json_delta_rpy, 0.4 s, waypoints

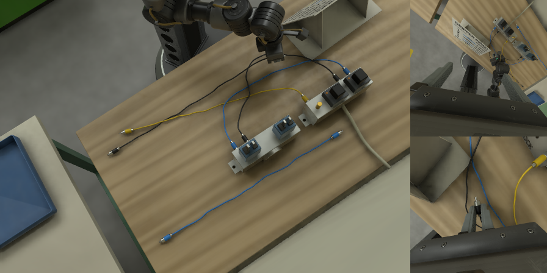R 392 -164 62, 17 12 -98, 57 -82 0, 12. L 457 1 571, 0 0 -100, 0 -100 0, 110. Base. Camera 535 -691 1111, -19 18 -96, 87 48 -8

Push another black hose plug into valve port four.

{"right": {"position": {"x": 62.7, "y": -21.2, "z": 2.1}, "rotation": {"roll": 0.9, "pitch": 0.4, "yaw": -25.5}, "grip": 0.00}, "left": {"position": {"x": -0.2, "y": 0.2, "z": 0.1}}, "base": {"forward": -0.1, "left": 0.0, "turn_left": 0.0}}
